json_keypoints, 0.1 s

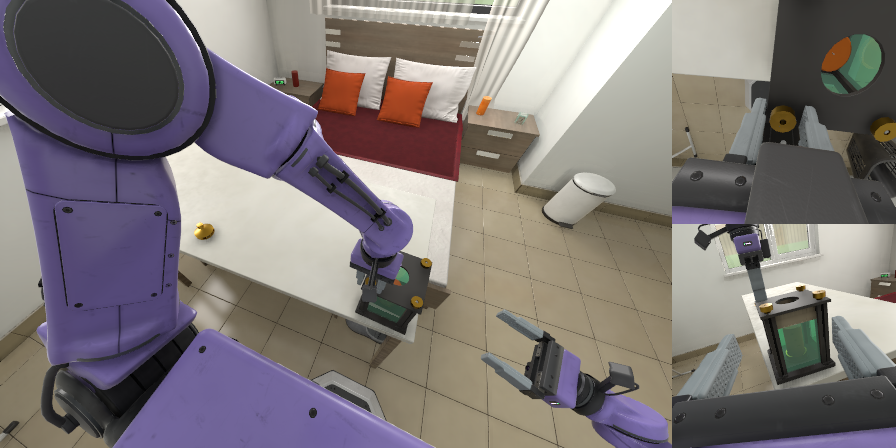R 356 -228 189, 28 96 4, 96 -28 0, 94. L 368 47 187, 0 -2 -100, -6 -100 2, 38. Base. Camera 120 30 692, 58 25 -77, 40 -92 0
{"right": {"points": [322.8, -342.8, 184.2, 301.2, -211.8, 188.6, 410.8, -243.4, 188.7]}, "left": {"points": [368.8, 48.9, 306.9, 366.7, 18.1, 187.4, 370.0, 75.6, 186.4]}, "base": [0.0, 0.0, 0.000]}

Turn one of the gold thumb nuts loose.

{"right": {"points": [322.9, -342.8, 184.2, 301.3, -211.8, 188.6, 410.9, -243.3, 188.7]}, "left": {"points": [367.8, 49.2, 306.8, 363.2, 18.6, 187.3, 371.1, 75.7, 186.3]}, "base": [0.2, 0.0, 0.000]}
